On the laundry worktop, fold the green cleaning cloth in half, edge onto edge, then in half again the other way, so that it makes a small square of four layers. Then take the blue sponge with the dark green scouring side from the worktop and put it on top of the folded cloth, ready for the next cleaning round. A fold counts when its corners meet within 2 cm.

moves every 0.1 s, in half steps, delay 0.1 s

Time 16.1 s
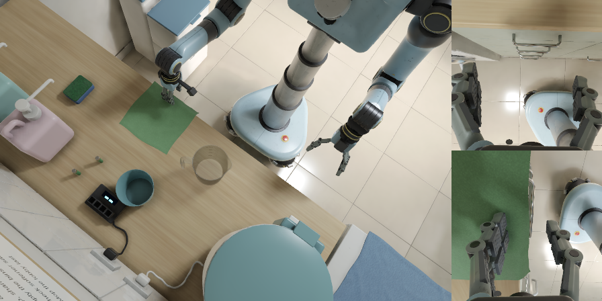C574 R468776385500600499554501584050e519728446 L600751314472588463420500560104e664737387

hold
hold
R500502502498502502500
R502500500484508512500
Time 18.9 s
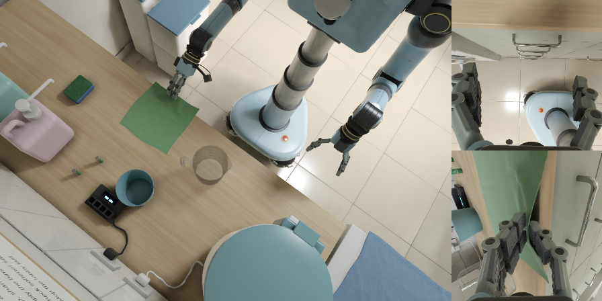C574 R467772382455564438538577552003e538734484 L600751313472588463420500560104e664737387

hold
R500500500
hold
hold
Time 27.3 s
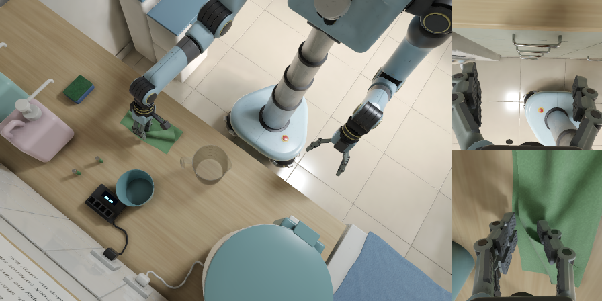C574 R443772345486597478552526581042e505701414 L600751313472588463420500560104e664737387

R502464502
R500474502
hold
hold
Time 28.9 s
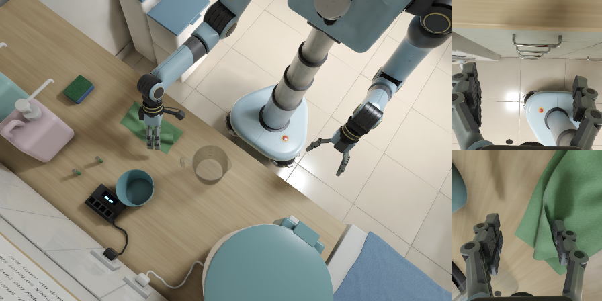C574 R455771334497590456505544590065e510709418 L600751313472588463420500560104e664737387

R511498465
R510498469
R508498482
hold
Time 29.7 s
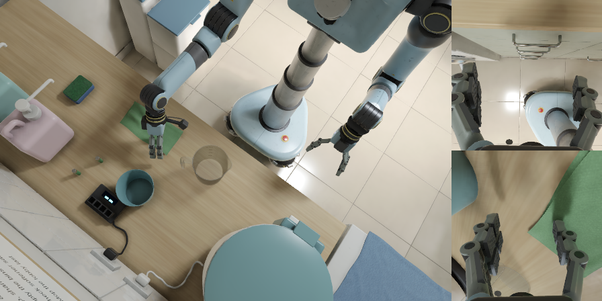C574 R458769328498590457501543590066e509704412 L600751313472588463420500560104e664737387

R486470530514456517500
R473482553517442523500
R465494563520436524500
R463506565522436524500
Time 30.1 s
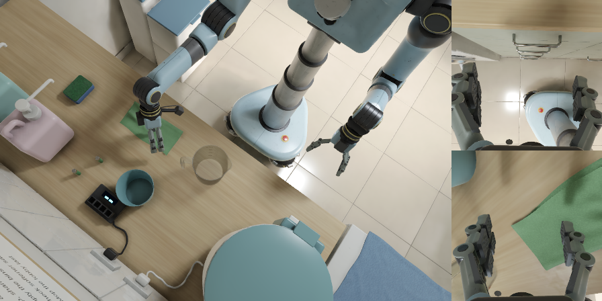C574 R453765338499595468459529587081e507703415 L600751314472588463420500560104e664737387

R461512566522436524500
R465514563521438522500
R469512556519448520500
R476510542514460515500
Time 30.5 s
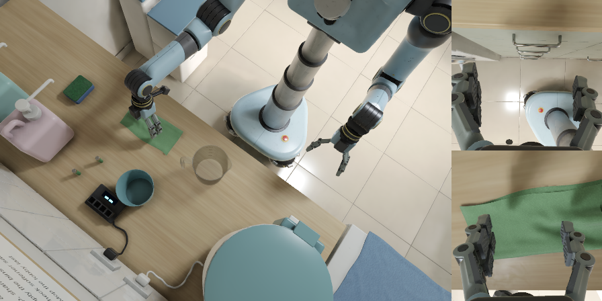C574 R445768351495598481421507561081e504704418 L600751313472588463420500560104e664737387

R487506523508478508500
hold
hold
hold
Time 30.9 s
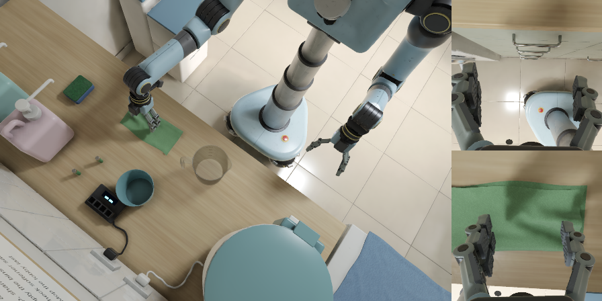C574 R443769354493598484415502553081e503704419 L600751313472588463420500560104e664737387

R502498500500500500500
hold
R500512502
R499534504
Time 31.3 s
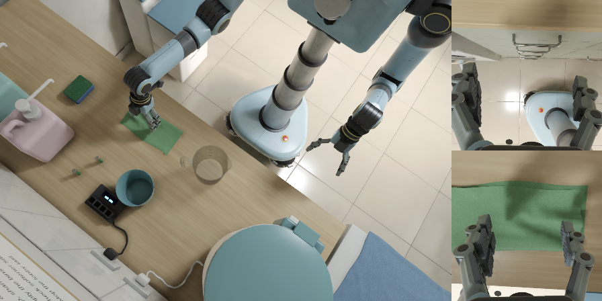C574 R443770354493599484415502553081e503704419 L600751313472588463420500560104e664737387

R499542504
R498530500
R500514500500508500500
R503504505502524500500
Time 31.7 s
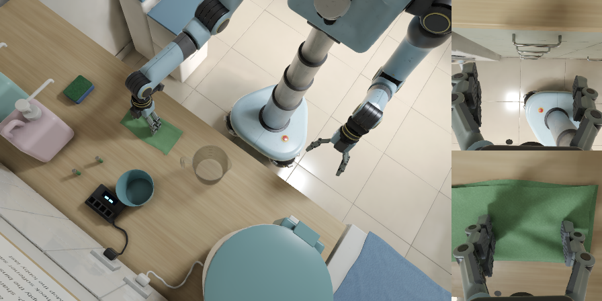C574 R443776354493599485417503555081e503702417 L600751313472588463420500560104e664737387

R508504510503542497500
R511504514503558497500
R514504517503570495500
R514504519505576493500
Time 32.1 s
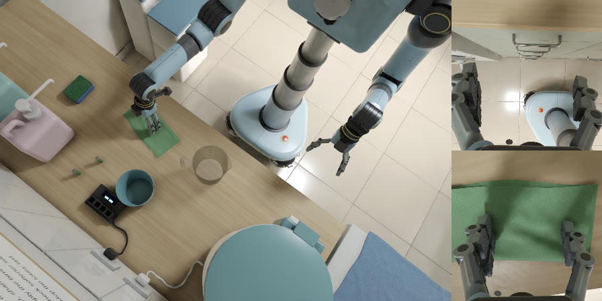C574 R445776357489599491445502584081e506706419 L600751313472588463420500560104e664737387

R514506519504580491500
R517506521502580491500
R520506524502578489500
R520506526501578487500
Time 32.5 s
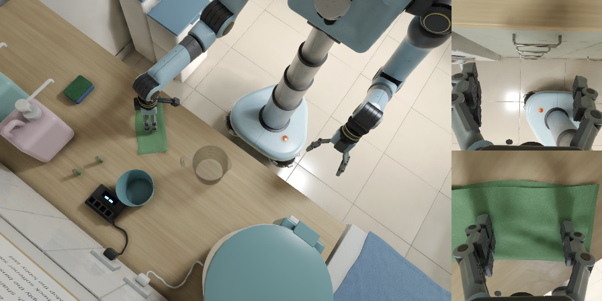C574 R448776361492600499501501600080e507707419 L600751313472588463420500560104e664737387

R518506527499574488497
R518506525498566490508
R520506526498556492500
R523504528499546494510
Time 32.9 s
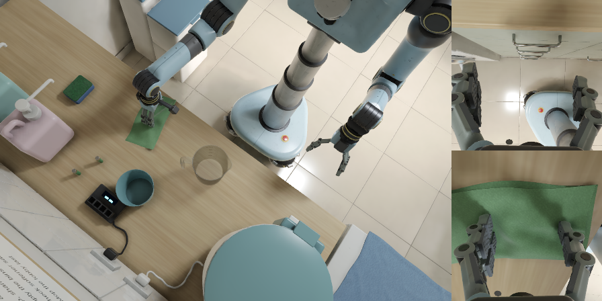C574 R452777366498600500549501587079e508711423 L600751313472588463420500560104e664737387

R521504528499530496500
R515504523500514498490
R512498518500504498490
R506488511500498498500
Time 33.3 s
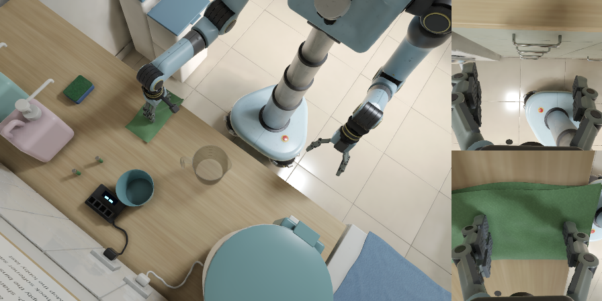C574 R455776371500600500561500579078e510716429 L600751313472588463420500560104e664737387

R512484516495496503490
R527480537484498512488
R542484558476500520477
R545494566465500526500
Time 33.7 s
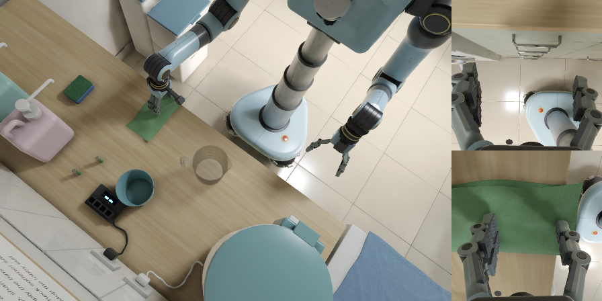C574 R460773378491599489559514580058e516726444 L600751313472588463420500560104e664737387

R543506558457500530492
R533518540454500531500
R519526520454500533500
R502526500455500530500
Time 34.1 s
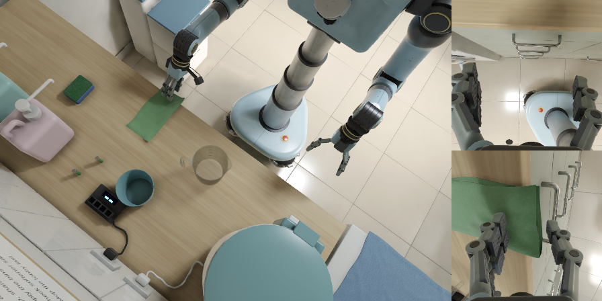C574 R467776387469585459551552569051e530733476 L600751314472588463420500560104e664737387

R491520486461500527500
R486512481466500524500
R486502483474500520490
R492490490
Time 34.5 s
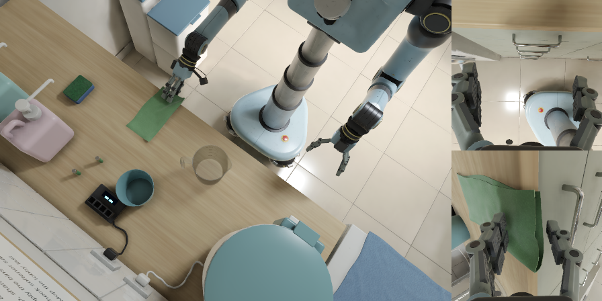C574 R464779383455566440539575553048e536734482 L600751313472588463420500560104e664737387

R500482498497500503482
R503472503498500500500
R506472507498500500486
R505476505500500500500
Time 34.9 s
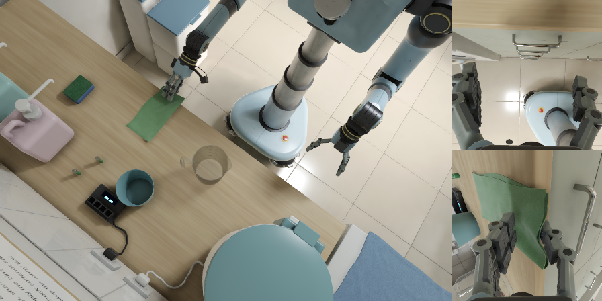C574 R464774383455564438538577551024e536733484 L600751313472588463420500560104e664737387

R502482502500500500485
hold
R500498500
hold
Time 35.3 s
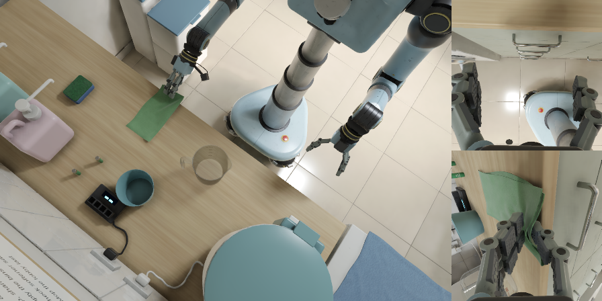C574 R465772384455564438538577551008e535733485 L600751313472588463420500560104e664737387

R500500502500500500492
hold
R502502502
R502502502
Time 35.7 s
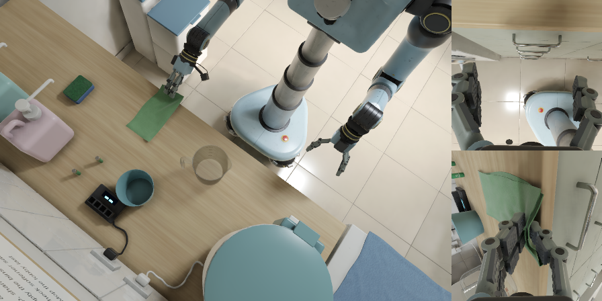C574 R465772384455564438538577552003e536733485 L600751313472588463420500560104e664737387

hold
hold
R495492495519498486500
R491486488539498473500
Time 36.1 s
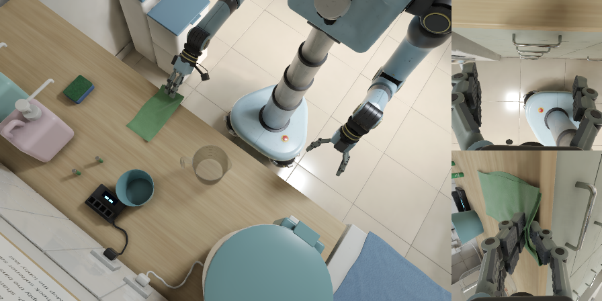C574 R465772384457569441541572555003e534733483 L600751314472588463420500560104e664737387

R488484482551498464500
R486484481558498458500
R485484479560498456500
R483484477558500458500
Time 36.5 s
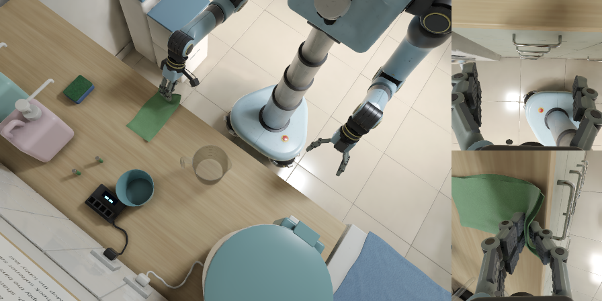C574 R462769380482595475556531577003e519730456 L600751313472588462420500560104e664737387

R482486473551500464500
R481486469541498473500
R478486464522502487500
R475488460504508499500
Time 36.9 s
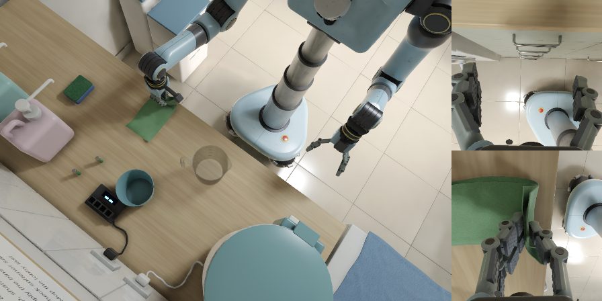C574 R457767373503600504559495581003e509716430 L600751313472588463420500560104e664737387

R470490455495516505500
R465490450491524506500
R462492447491530506500
R462498447492530508500
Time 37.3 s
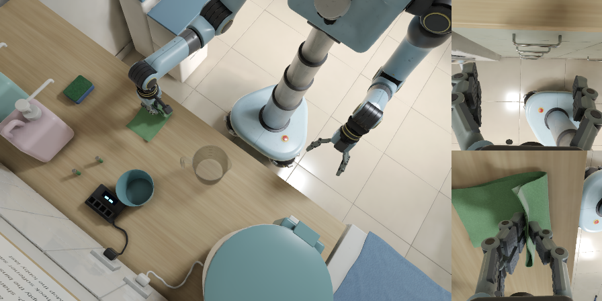C574 R450766363500600500571500570003e505707420 L600751313472588463420500560104e664737387

R466506450488516513500
R470512455485502518500
R473518463483486518500
R477522468485474516500
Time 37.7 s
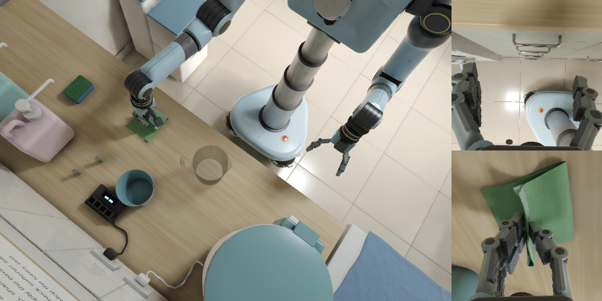C574 R443768353490599491572513568003e504701415 L600751313472588463420500560104e664737387

R482522475487468513500
R486518483488470511500
R492510492491482506500
hold
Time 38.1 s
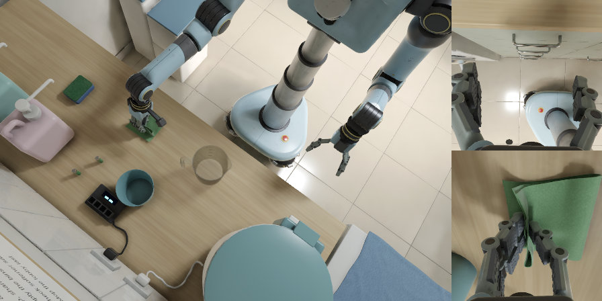C574 R440772349486597481557524579003e503701416 L600751313472588463420500560104e664737387

hold
hold
hold
hold
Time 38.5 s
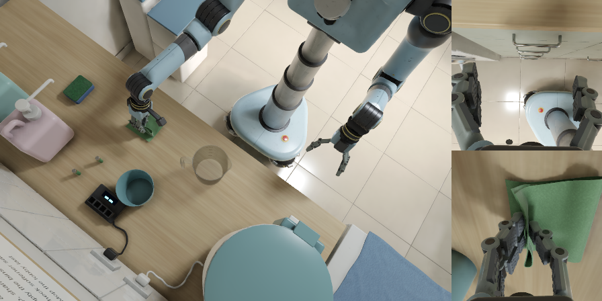C574 R440772349486597480557524579003e503701416 L600751313472588463420500560104e664737387

hold
hold
hold
hold
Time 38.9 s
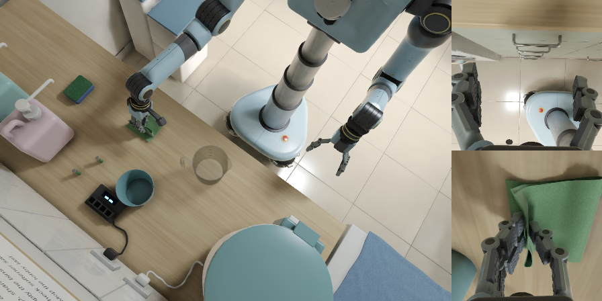C574 R440772349486597480557524579003e503701416 L600751313472588463420500560104e664737387

hold
hold
hold
hold
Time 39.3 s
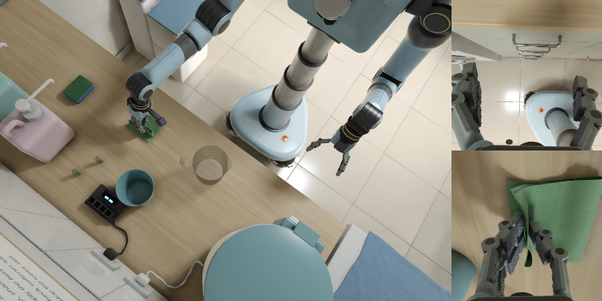C574 R440772349486597480557524579003e503701416 L600751313472588463420500560104e664737387

hold
hold
R499498496500498500518
R497496495500498500539
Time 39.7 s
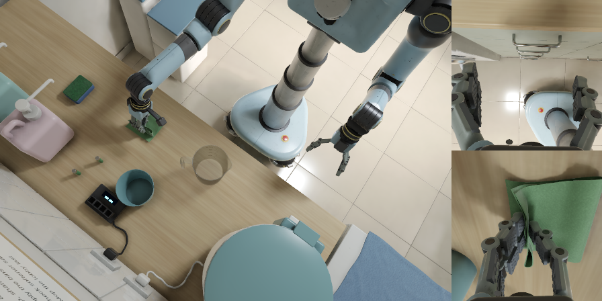C574 R440772349486597480556524579006e503701416 L600751313472588463420500560104e664737387

R494490491
R494484491500502500540
R496466493500500500532
R494450501500496502540
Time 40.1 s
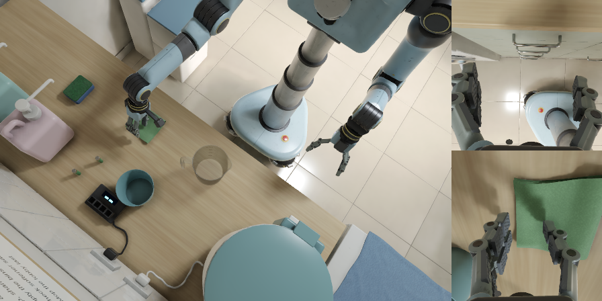C574 R439768347486597480556524579056e502698414 L600751313472588463420500560104e664737387

R474440522498480511536
R447436540496460519500
R428432555497446525500
R421426558498440529500
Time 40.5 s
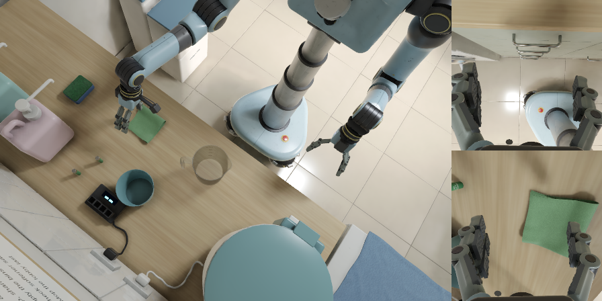C574 R429754354480594474530531590092e499703423 L600751313472588463420500560104e664737387

R417422561499440531500
R415424562499440533500
R415424562500442537500
R415426562502444538500
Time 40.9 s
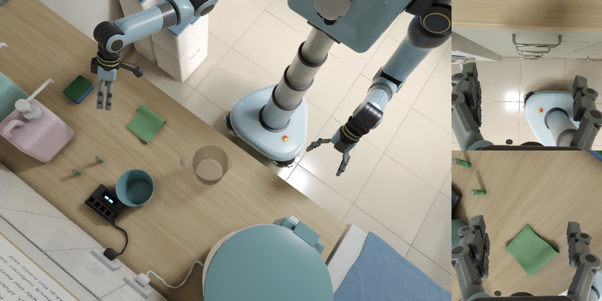C574 R411738367472588462479533592092e489700437 L600751313472588463420500560104e664737387

R413428562505444540500
R414430564505446542500
R414432564506448544500
R415436562508452543500
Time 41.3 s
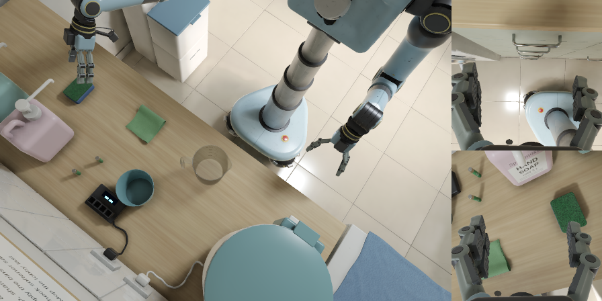C574 R392723381464580452436516575092e481691447 L600751313472588463420500560104e664737387

R433450550506464536500
R458468534504478526500
R481484514503490514500
R495494503
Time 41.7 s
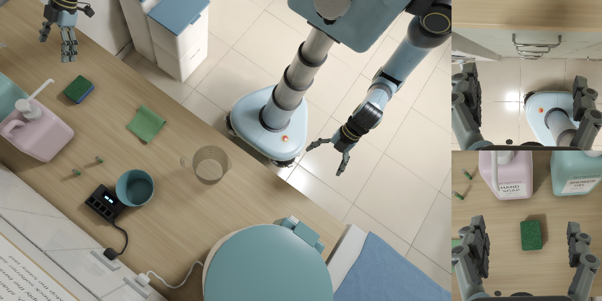C574 R381715389460574447420500561092e477685450 L600751314472588463420500560104e664737387

hold
R502500500500500500500
hold
R500500502
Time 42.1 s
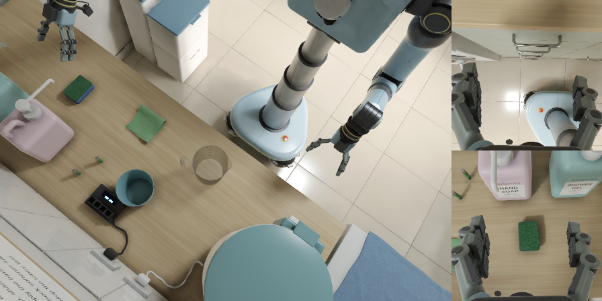C574 R381715389460574447420500560092e477684450 L600751313472588463420500560104e664737387

R500506500e500506500 L500506500e500506500
R500518500e500516498 L500516500e500518500
R500530500e500530500 L502528500e500530500
R500540500e500540500 L502540502e502538502
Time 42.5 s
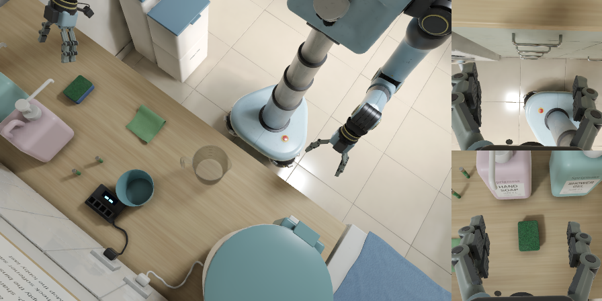C574 R381719389460574447420500560092e477688450 L600754313472588463420500560104e664741387

R502548500e500546500 L500550502e501542504
R502550500e500546500 L500550500e501542504
R500544500e500544500 L500544500e500540502
R500540500e498542500 L500540500e500540500
